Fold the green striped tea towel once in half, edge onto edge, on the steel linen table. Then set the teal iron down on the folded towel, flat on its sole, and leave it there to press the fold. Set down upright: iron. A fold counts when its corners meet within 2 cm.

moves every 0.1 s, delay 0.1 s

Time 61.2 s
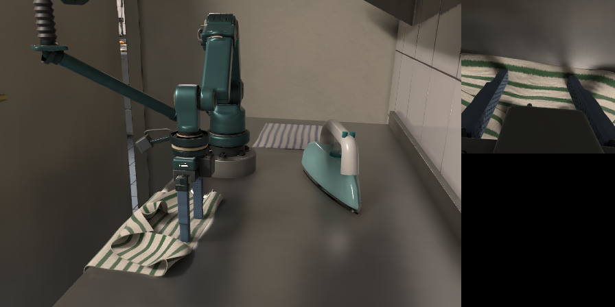C518 R481595424500600500482500402079

R478501507500497501500
hold
R495501501
hold
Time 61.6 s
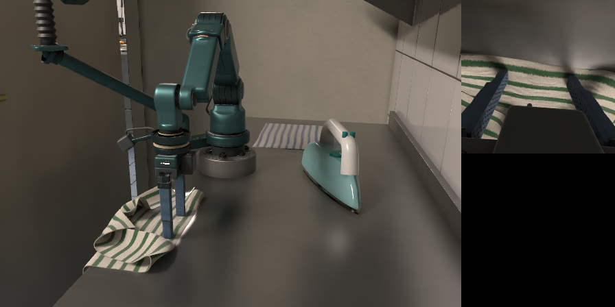C518 R474595426500600500486500401079

R499501500500500500500
hold
hold
hold
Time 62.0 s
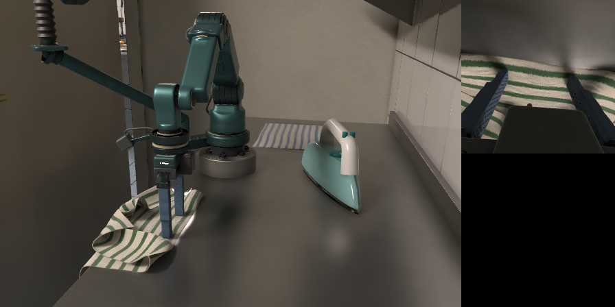C518 R473595426500600500486500401079

R492501502500501500500
R483501504500502500500
R473501506500503500500
R467501507500504500500
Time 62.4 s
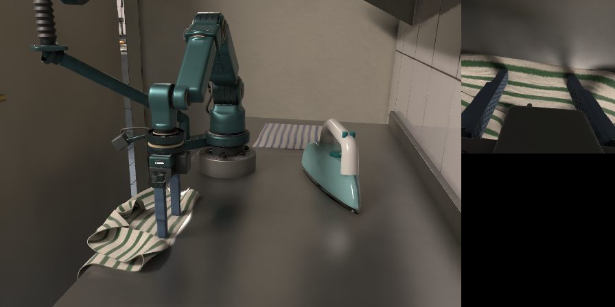C518 R469595427500600500485500401079

R467501508500504500500
R470501508500504500500
R479501505
hold
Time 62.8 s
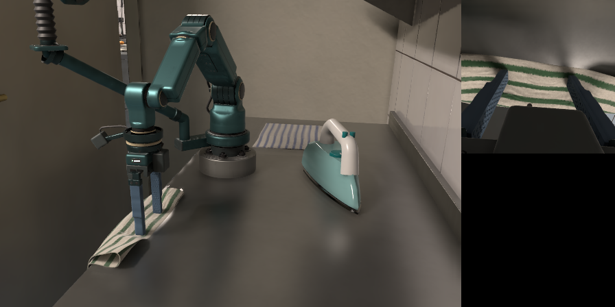C518 R460595430501600500481500402079

hold
hold
hold
hold
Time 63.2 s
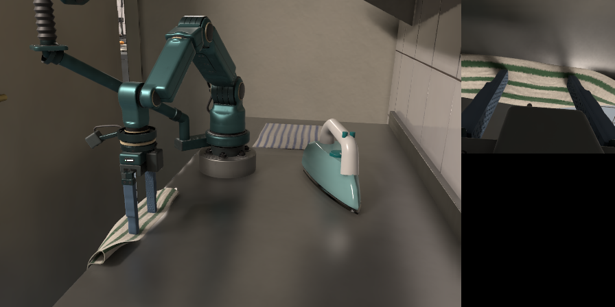C518 R458595430500600500480500402079

R506501499
R513501498
R524501496
R534501494
